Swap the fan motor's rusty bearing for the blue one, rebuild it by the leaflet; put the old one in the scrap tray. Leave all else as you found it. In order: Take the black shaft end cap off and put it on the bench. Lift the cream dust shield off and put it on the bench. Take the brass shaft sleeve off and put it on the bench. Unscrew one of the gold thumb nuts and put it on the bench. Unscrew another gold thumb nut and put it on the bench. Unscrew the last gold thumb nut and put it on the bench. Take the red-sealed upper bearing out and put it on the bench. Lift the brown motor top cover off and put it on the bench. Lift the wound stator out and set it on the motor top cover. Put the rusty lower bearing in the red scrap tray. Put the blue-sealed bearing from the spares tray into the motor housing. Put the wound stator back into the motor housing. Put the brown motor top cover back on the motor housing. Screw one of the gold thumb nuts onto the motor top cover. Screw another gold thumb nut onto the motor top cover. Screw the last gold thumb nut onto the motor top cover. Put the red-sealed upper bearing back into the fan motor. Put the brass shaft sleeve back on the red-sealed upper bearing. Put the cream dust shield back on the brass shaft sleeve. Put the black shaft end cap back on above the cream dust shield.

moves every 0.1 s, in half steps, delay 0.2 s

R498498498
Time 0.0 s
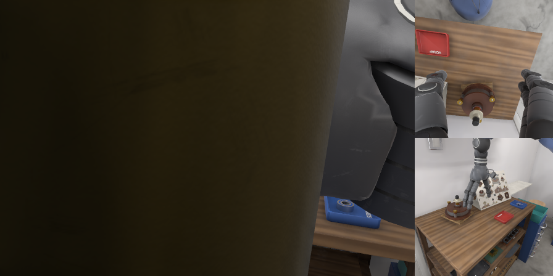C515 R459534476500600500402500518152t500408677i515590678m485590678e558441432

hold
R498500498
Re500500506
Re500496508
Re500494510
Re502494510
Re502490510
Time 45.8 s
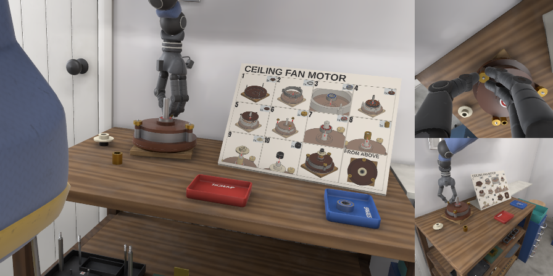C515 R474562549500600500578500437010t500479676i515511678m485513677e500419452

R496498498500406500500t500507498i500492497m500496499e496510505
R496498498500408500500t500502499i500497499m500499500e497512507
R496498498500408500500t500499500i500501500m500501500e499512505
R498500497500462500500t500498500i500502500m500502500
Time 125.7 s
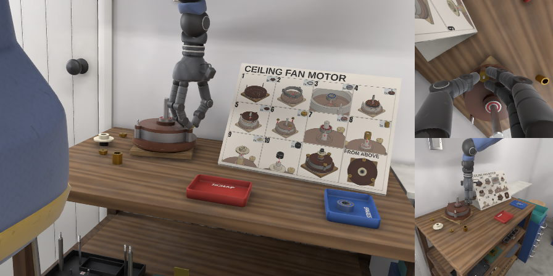C515 R491562517500600500435500424010t500480676i515513678m485512678e538416436

R497500499500396500500
R499500498500398500500e461472505
R499500498500400500500
R497498499500402500500
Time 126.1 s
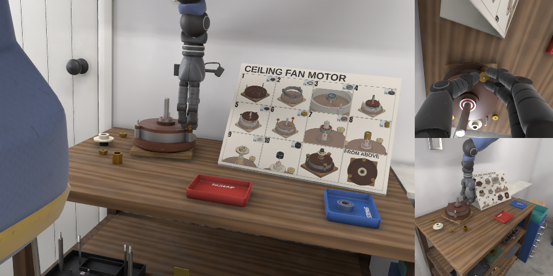C515 R491562517500600500498500400010t500480676i515513678m485512678e532410436

R499500498500406500500e486496504
R499500498500408500500e502506503
R499500498500406500500e505508504
R497500499500406500500e503510505
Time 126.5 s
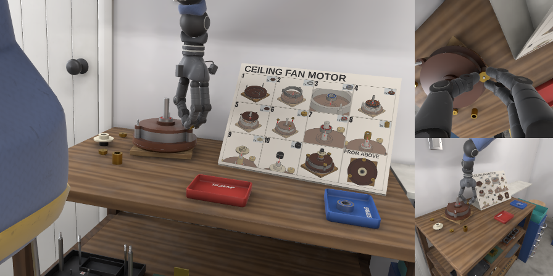C515 R491562517500600500573500432010t500480676i515513678m485512678e525404436

R497500499500406500500e502510503
R497500499500406500500t500506498i500495498m500496499e502508503
R497500499500408500500t500501500i500499500m500499500e502508503
R498500501500420500500t500499500i500501500m500501500e505512504
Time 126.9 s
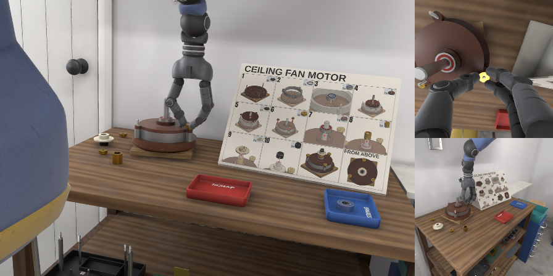C515 R491562517500600500600500498010t500480676i515513678m485512678e525404436

R497500499500488500500t500497500i500503500m500503500e530532503
R497500499500560500500t500496500i500504500m500504500
R498500501500596500500t500493500i500510500m500510500
R497498499500604500500t500494500i500511499m500511499
